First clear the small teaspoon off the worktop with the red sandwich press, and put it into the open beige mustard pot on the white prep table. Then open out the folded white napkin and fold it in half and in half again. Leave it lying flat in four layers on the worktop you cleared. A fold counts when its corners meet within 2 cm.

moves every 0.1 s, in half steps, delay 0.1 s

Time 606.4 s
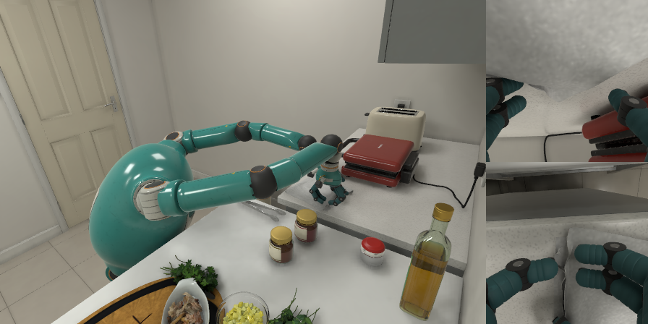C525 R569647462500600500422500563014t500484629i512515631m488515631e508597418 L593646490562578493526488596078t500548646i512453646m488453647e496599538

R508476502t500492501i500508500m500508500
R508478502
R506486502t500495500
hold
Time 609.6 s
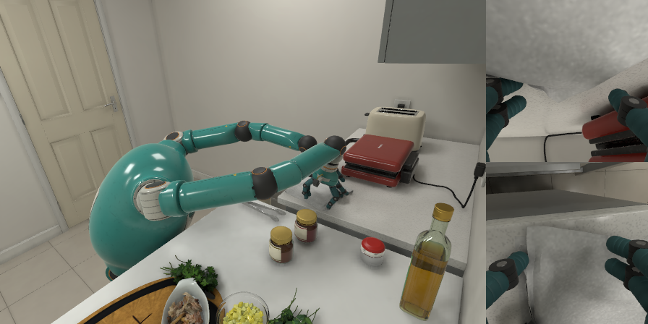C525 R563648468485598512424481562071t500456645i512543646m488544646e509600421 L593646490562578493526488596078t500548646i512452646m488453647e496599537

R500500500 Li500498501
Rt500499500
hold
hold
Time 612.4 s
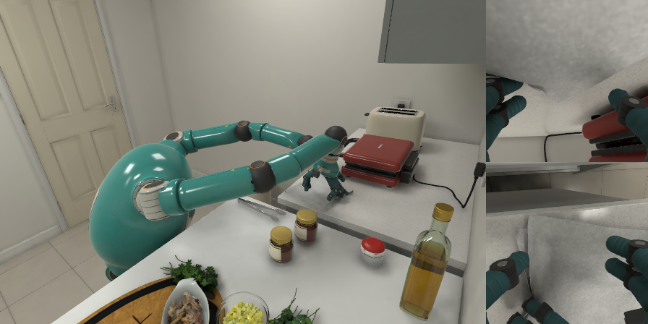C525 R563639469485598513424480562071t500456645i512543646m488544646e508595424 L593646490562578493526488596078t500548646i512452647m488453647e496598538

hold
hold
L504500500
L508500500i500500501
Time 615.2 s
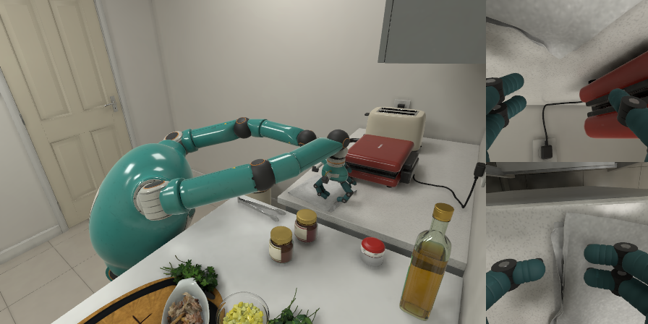C525 R574644463500600500422500563031t500474629i512522630m488522630e508597428 L598635488573568491524488596078t500548646i512453647m488453647e496595538

Rm500502500
Rt500497500i500505500m500506500 L500502500498500500500t500496499i500504499m500504498
R496498502502500502500t500490503i500513505m500513505 L500502498492504502500t500491492i500511489m500511489
R492496504504500504500t500487510i500517514m500516514 L500502494488508505500t500491493i500506496m500505496
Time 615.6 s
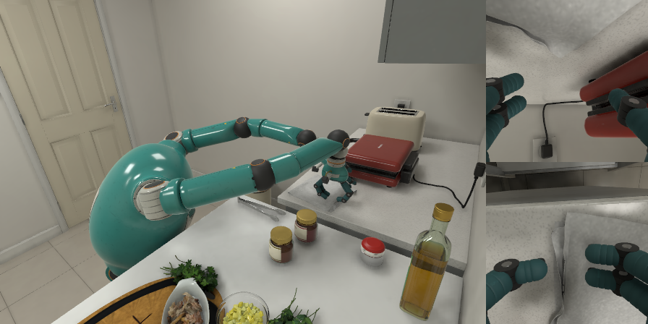C525 R574644463500600500422500563031t500475629i512523630m488523630e508597428 L598635488573568490524488596076t500547646i512453647m488454647e496595538

R490494505504500506500t500485515i500513513 L501504490482510507500t500494499i500504500m500503500
R488492505506500506500t500490511 L501506488475512509500t500499498i500502496m500502496
R488492507508500506500i500504503m500504503 L501506490473514509500t500498497i500501499m500501499
R486492507506500508500i500503502 L501506488473514509500t500497499i500504498m500503498
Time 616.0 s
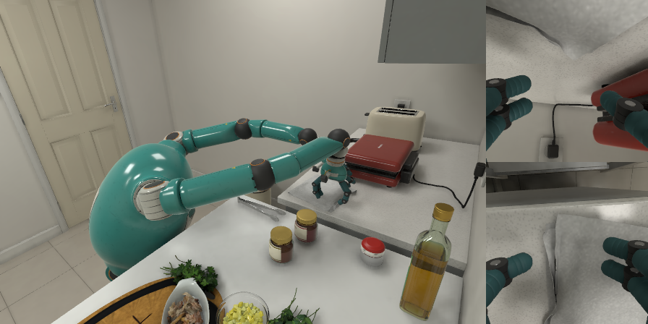C525 R572643464496600503422495563064t500458643i512540644m488540644e508596428 L598635486568569476531503595060t500539641i512462642m488462642e496598542

R486492507506500508500 L501506488475514509500t500500497i500501496m500500496
R486492507508500506500t500499500 L499506486473514509500t500499499i500501499m500501499
R486494505506500508500t500499500 L501506488473512509500t500497500i500503499m500503499
R488492505506500508500 L501504488475512509500t500501498i500499499m500500499
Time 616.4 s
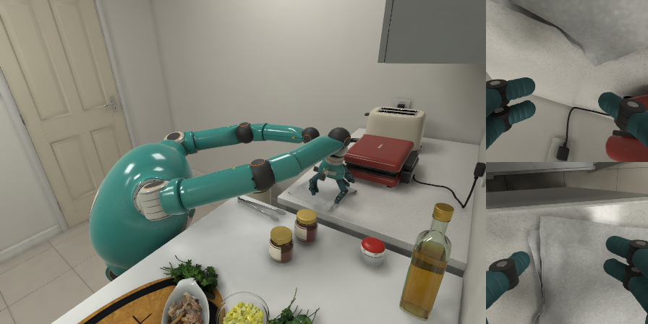C525 R568641466490599509423487562069t500457644i512543645m488542645e508596427 L598637483560567455540523589055t500537637i512465637m488464637e497604544

R492492508506500506500 L501504490482510507500t500500501i500501499m500501499
R492496504 L500504492486508505500t500496499i500504498m500504498
R496498502502500502500 L500502496t500501499i500499500m500499500
Lt500502497i500498499m500498499
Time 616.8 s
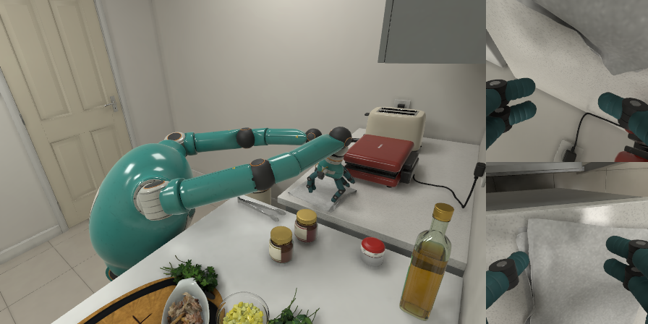C525 R566640467486598512424482562070t500456644i512543645m488542645e508596427 L598637480553562442545538581052t500535637i512466637m488466637e498608541

R500500500 L500500500500500500500
hold
hold
R500510500 L504510496
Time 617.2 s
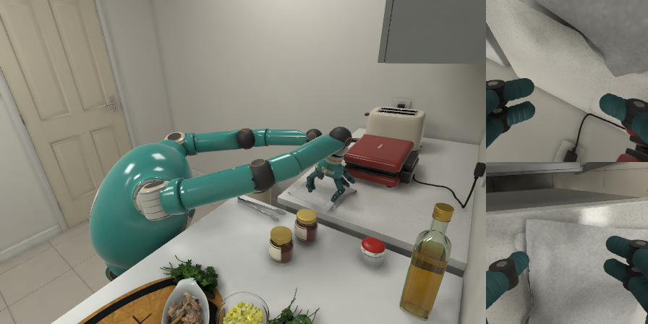C525 R566640467485598512424481562070t500456644i512543645m488542645e508596427 L598638480552561441545539580056t500537635i512464636m488464636e498609540

R500520500 L506520492
R500522498 L505524490
R500518498 L504522492
R500516500 L502520496
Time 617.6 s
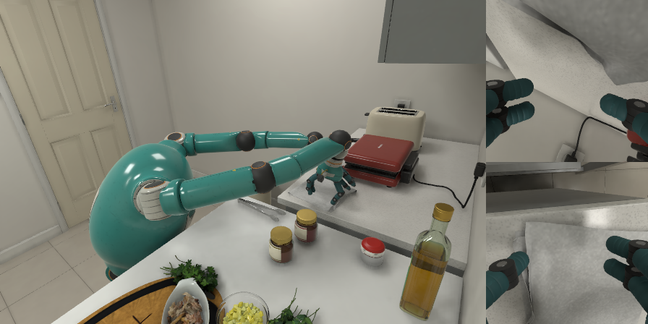C525 R566643467485598512424481562070t500456644i512543645m488542645e509598426 L599641479552561441545539580056t500537635i512464636m488464636e497610537

R500516502 L500518498
R500514502 L502516502
R500512500 L502514500
R500508498 L500508498
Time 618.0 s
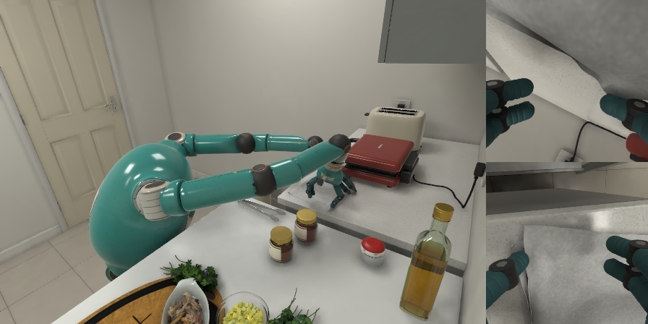C525 R566647467485598512424481562070t500456644i512543645m488542645e509599425 L599645478552562441545539580056t500537635i512464636m488464636e497612535

hold
hold
L500502502
Rt500499501m500501501
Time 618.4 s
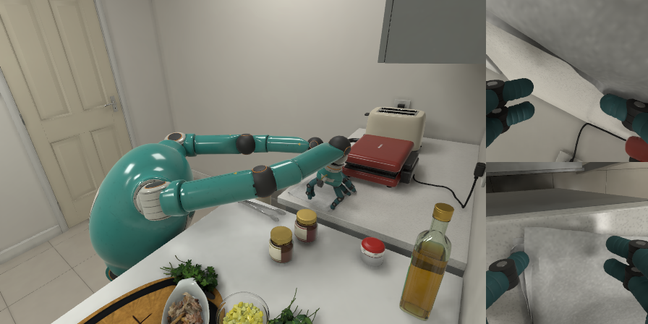C525 R566648467485598512424481562070t500456644i512543645m488542645e509600425 L599646478552561441545539580056t500537635i512464636m488464636e497613535

R500504500
R500506500m500501501
R500508500
R500500500
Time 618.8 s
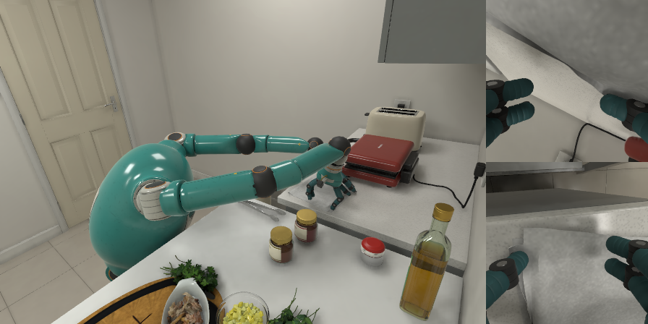C525 R566648467485598512424481562071t500455645i512543645m488543646e509600424 L599646478552561441545539580056t500537635i512464636m488464636e497613535

hold
hold
hold
hold
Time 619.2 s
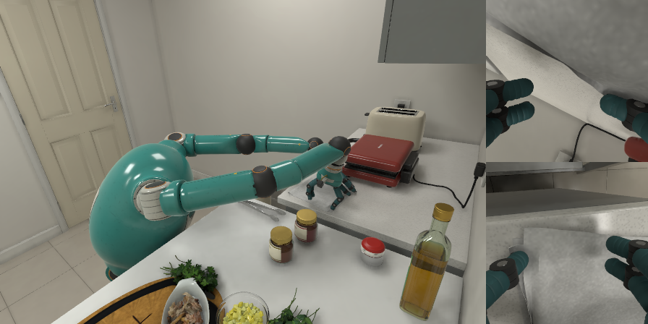C525 R566648467485598512424481562071t500455645i512543645m488544646e509600424 L599646478552561441545539580056t500537635i512464636m488464636e497613535

hold
R500502500498500500500 L500490500t500502503i500496505m500496505
L500478500t500508511i500494510m500494510
L498478500
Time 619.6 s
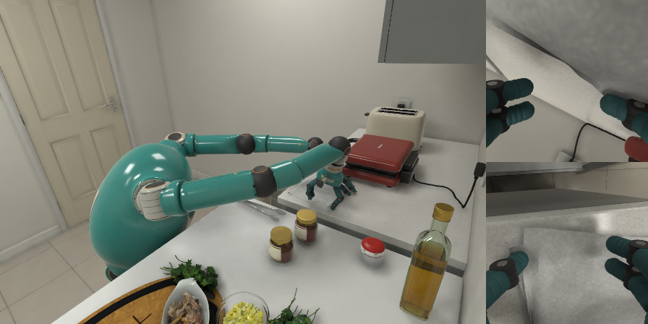C525 R566648467485598512424481562071t500455645i512543645m488544646e509600425 L599645478552561441545539580058t500538635i512463637m488463637e497613535

R500502500 L494484500i500495506m500495506
L492490500
L492492500
L492492500
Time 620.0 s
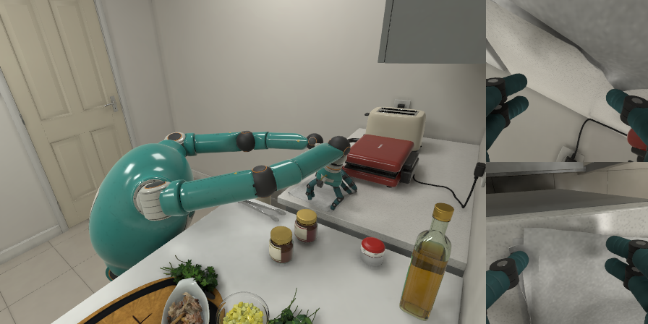C525 R566648467485598511424482562071t500455645i512543645m488544646e509600425 L598642478552561441545539580073t500546646i512455646m488455646e498611538

L492492500t500501500
L494494500
hold
hold
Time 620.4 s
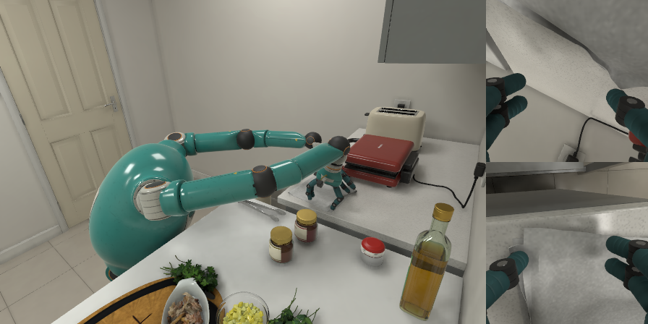C525 R566648467485598511424482562071t500455645i512543645m488544646e509600425 L596640478552561441545539580074t500546646i512455647m488455647e498610542

hold
L502508500
Rt500500499 L502516500
L502520500
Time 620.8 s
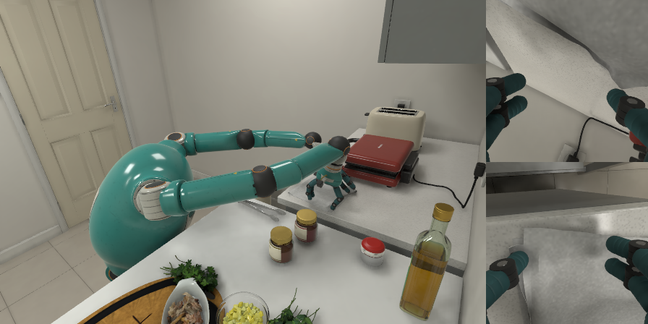C525 R566648467486598511424482562071t500455645i512543645m488544646e509600425 L596641478552561441545539580075t500546646i512455647m488455647e498610542

L502518502
L500512502
L500504500
Rt500500501
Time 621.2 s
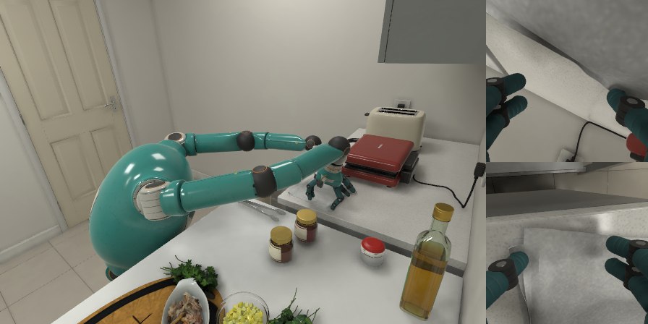C525 R566648467485598511424482562071t500455644i512543645m488544646e509600425 L597644478552561441545539580074t500546646i512455647m488455647e498612542

hold
Lt500501500i500499500m500499500
L500504500
L500510500
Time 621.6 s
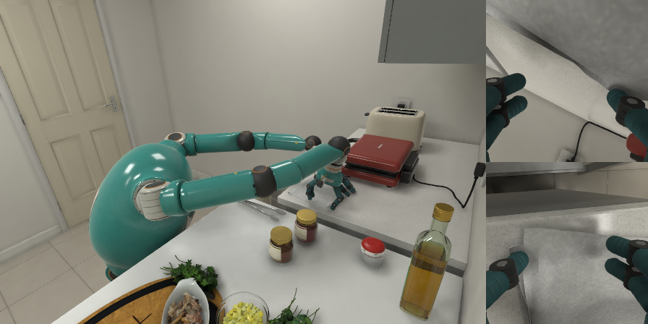C525 R566648467485598511424482562071t500455645i512543645m488544646e509600425 L597644478552561441545539580075t500546646i512455647m488454647e498612542

L500512500
R500500500 L500500500
hold
Lt500501500
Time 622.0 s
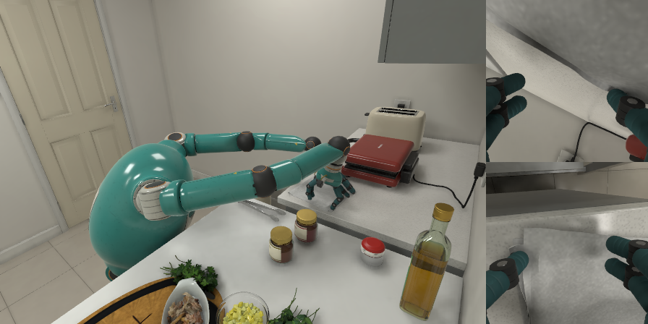C525 R566648467485598511424482562071t500455645i512543645m488544646e509600425 L597645478552561441545539580075t500546646i512454647m488454647e498613542

hold
Lt500501500
hold
Lt500502500
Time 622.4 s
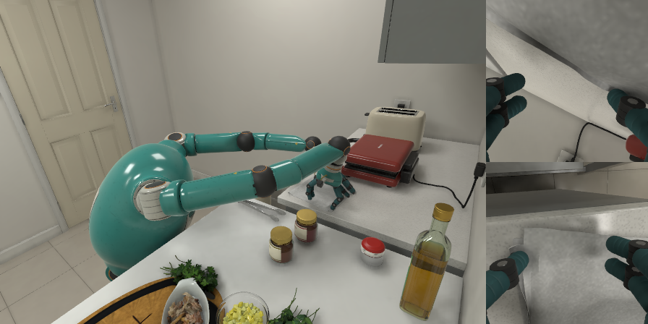C525 R566648467485598511424482562071t500455645i512543645m488544646e509600425 L597645478552561441545539580076t500547646i512454647m488454647e498613542

R500502500 Lt500502499
L500502500500502502500
L502502502
R500504500 L504502504
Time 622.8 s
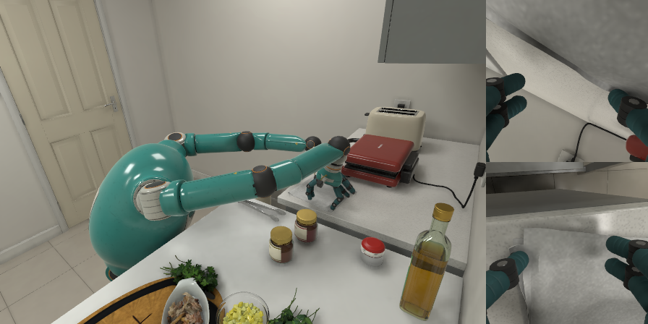C525 R566648467485598511424482562071t500455645i512543645m488544646e509600425 L597645478551562440545539580076t500547645i512454647m488454647e498613542

L506502506
L506502506
L506502508t500502501
L506500508
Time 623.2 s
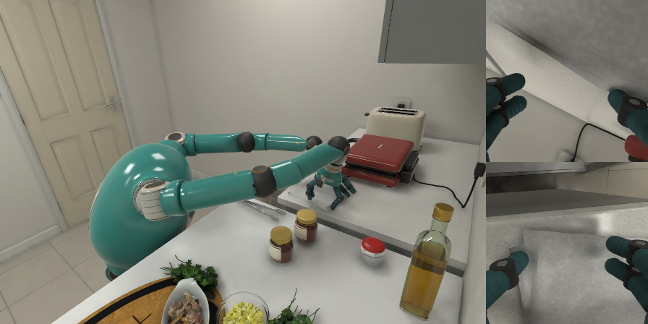C525 R566648467486598511424482562071t500455645i512543645m488544646e509600424 L598645479551562440545540580076t500547645i512454647m488454647e498613540

L506500506
L506502506
L506502506
hold
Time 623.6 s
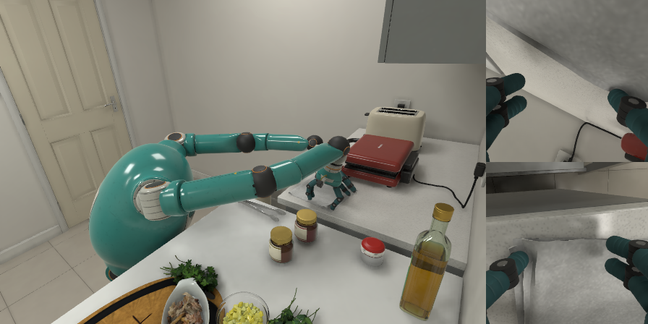C525 R566648467486598511424482562071t500455645i512543645m488544646e509600424 L598645481551562440545540580076t500547646i512454647m488454647e498613538

hold
hold
R502492498502500502500 L500490500
R502480498 L500476500
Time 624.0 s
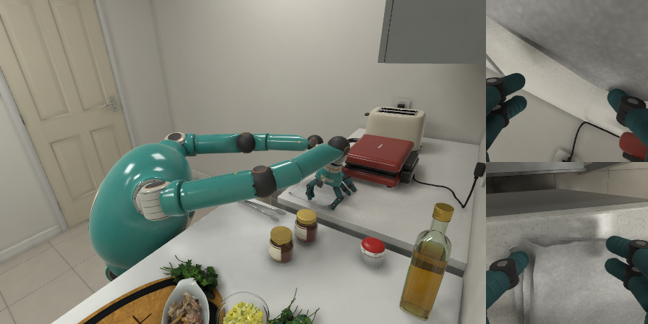C525 R566648467486598511424482562071t500455645i512543645m488544646e509600424 L599645481551562440545540580076t500547646i512454647m488454647e498613537

R502472500 L500468500t500501500
R502470500502500500500 L496468502500498498500t500499500
R504470502 L490468505
R504470508 L483468511
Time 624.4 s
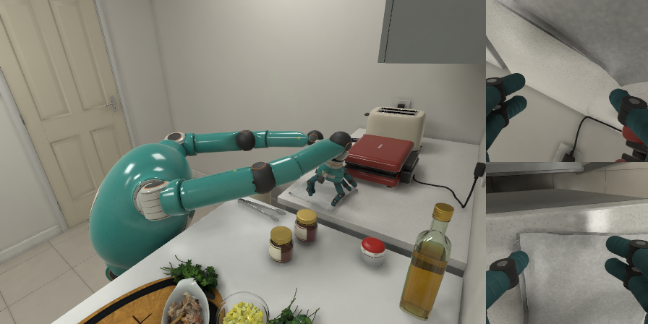C525 R566643466485598512424481562071t500455645i512543645m488544646e509598427 L598639481552562441545539580077t500549646i512454647m488454647e498609539

R503470510500500502500 L479468511
R506472508 L479472511
R504484506 L488482507
L496494502
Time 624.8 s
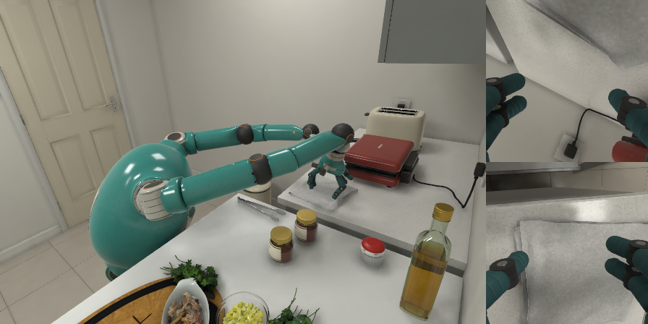C525 R567636468484598513424480562071t500455645i512543645m488544646e507595437 L595632484552562441545539580077t500548646i512454647m488454647e497606550

hold
hold
R488482505498500498500t500496500i500505501m500504500 L487484515504500502500t500504500i500495500m500495500
R473462509496500496500t500487500i500513501m500512500 L472466528508498502500t500513500i500487500m500487500
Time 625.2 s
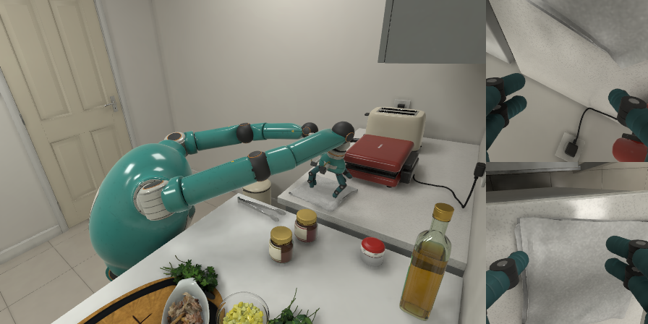C525 R568635468484598513424480562071t500455645i512543645m488544646e507594439 L594632484552562441545539580077t500548646i512454647m488454647e497605551

R463446508496500494500t500479501i500521501m500520501 L462452538510498503500t500519500i500479500m500479500
R457442512496500494500t500475500i500522500m500525500 L455450544512498503500t500520500i500481500m500481500
R453444513494500494500t500483501i500519500m500516501 L453450549514498503500i500486500m500486500
R451450515494500496500t500492500m500511499 L451456549514498505500t500506500i500491499m500491499
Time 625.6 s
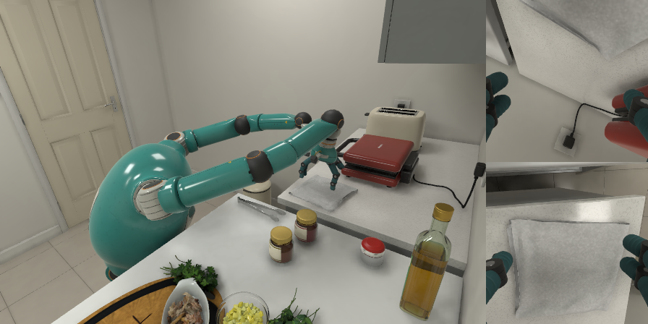C525 R560625471489599510423485562110t500435646i512563647m488563647e506588426 L586622492552566446543534584114t500566646i512435647m488435647e494597562

R451456513496500496500t500496500 L449462551516496505500t500505500
R451460513496500494500i500501500e485466475 L449466553516496505500m500498500
R449464515494500494500t500498499e481462479 L447470555516496505500i500499500
R447466517494500494500m500501500e483464485 L445472557518496505500
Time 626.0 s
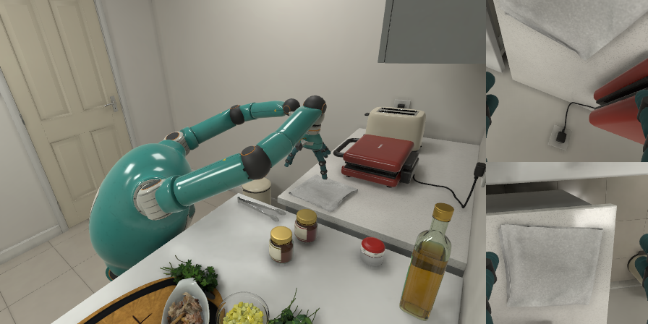C525 R550616473494600506423492563126t500425646i512574647m488573646e503581419 L575614503552573456540525588126t500575646i512427646m488426646e488588574

R447468515494500496500 L445472555518498505500
R449470513496500496500e482468491 L447478553516498505500
R457476514496498496500e478464493 L457482544514496503500
R467482510496500496500 L468484534512498503500
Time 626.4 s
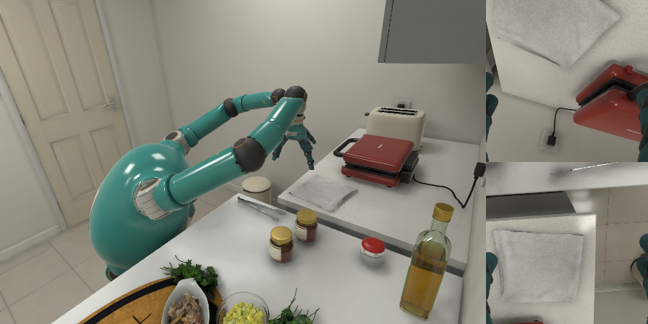C525 R538609477499600501422498563126t500425645i512574647m488574646e499573416 L563608516551580467537515592126t500575646i512426646m488426647e480582583

R482490505 L483490519
L496498506
hold
hold
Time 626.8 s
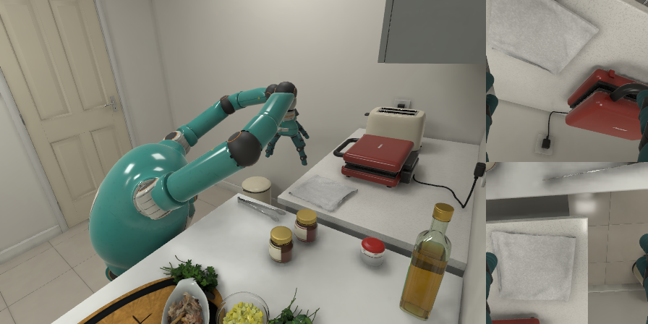C525 R534606478501600500423501563126t500425645i512574647m488574646e497570416 L558606521550582472536510593126t500575646i512426647m488426647e477580586

hold
hold
hold
hold
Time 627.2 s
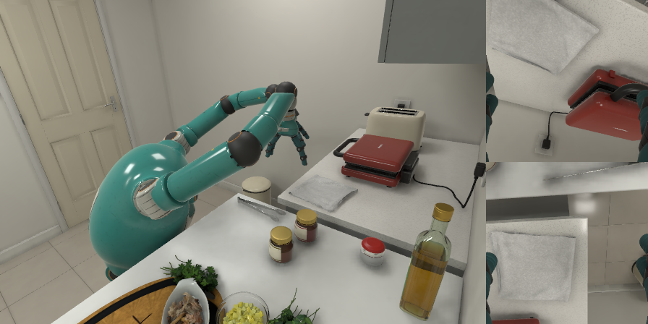C525 R534606478500600500422500563126t500425645i512574647m488574646e497570416 L558606521550582471536511593126t500575646i512426647m488426647e477580586

hold
hold
hold
hold
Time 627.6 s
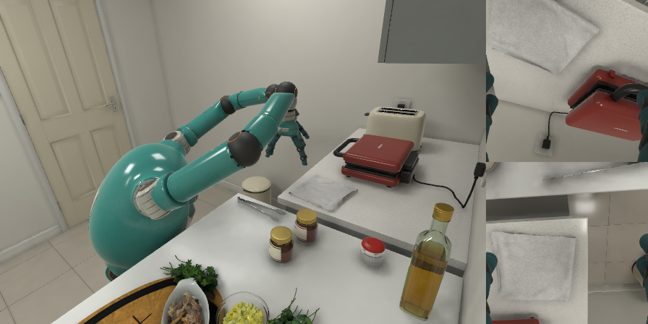C525 R534606478500600500422500563126t500425645i512574647m488574646e497570416 L558606521550582471536511593126t500575646i512426647m488426647e477580586

hold
hold
hold
hold
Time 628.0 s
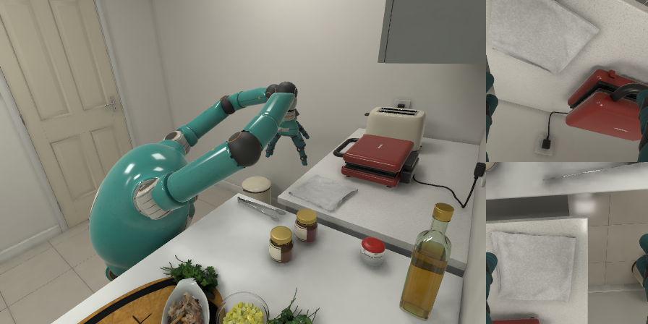C525 R534606478500600500422500563126t500425645i512574647m488574646e497570416 L559606521550582471536511593126t500575646i512426647m488426647e477580586

hold
hold
hold
hold
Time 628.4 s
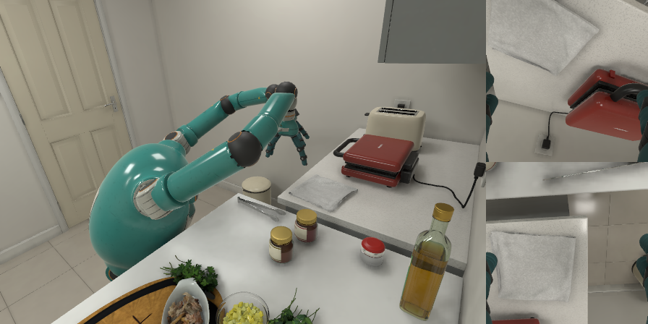C525 R534606478500600500422500563126t500425645i512574647m488574646e497570416 L559606521550582471536511593126t500575646i512426647m488426647e477580586

done
